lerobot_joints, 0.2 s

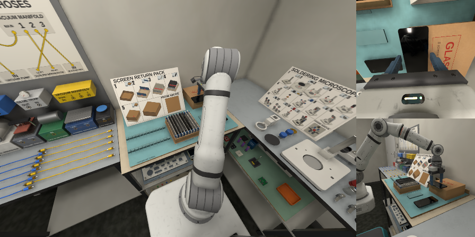R joints 32 34 83 2 61 58, 582 -314 101, 4 0 -100, 100 0 4, 77. Torso joints 380. Base. Head -23 46. Camera -2 119 612, 64 -27 -72, -39 -92 0
{"j1.pos": 31.5, "j2.pos": 34.0, "j3.pos": 83.4, "j4.pos": 1.5, "j5.pos": 60.5, "j6.pos": 57.6, "grip.pos": 70, "t1.pos": 380.0, "forward.pos": 0.0, "left.pos": 0.0, "turn_left.pos": 0.0, "pan.pos": -22.9, "tilt.pos": 46.4}

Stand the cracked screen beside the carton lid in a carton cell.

{"j1.pos": 32.9, "j2.pos": 30.4, "j3.pos": 88.8, "j4.pos": 5.8, "j5.pos": 53.5, "j6.pos": 53.7, "grip.pos": 70, "t1.pos": 380.0, "forward.pos": 0.0, "left.pos": 0.0, "turn_left.pos": 0.0, "pan.pos": -22.9, "tilt.pos": 46.4}
